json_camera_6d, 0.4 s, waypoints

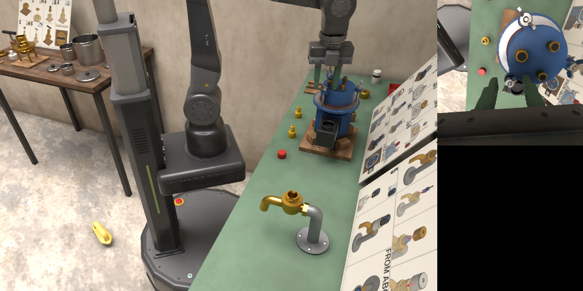R 306 -174 962, 6 79 61, 99 3 -14, 39. Base. Camera 1459, -6 -79 -61
{"arm": {"position": [0.306, -0.174, 0.962], "rotation": [0.132, -0.611, 0.780, 0.990, 0.035, -0.140], "gripper": 0.039}, "base": [0.000, 0.000, 0.000]}

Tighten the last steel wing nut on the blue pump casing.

{"arm": {"position": [0.306, -0.175, 0.962], "rotation": [-0.705, -0.398, 0.587, 0.706, -0.468, 0.531], "gripper": 0.039}, "base": [0.000, 0.000, 0.000]}
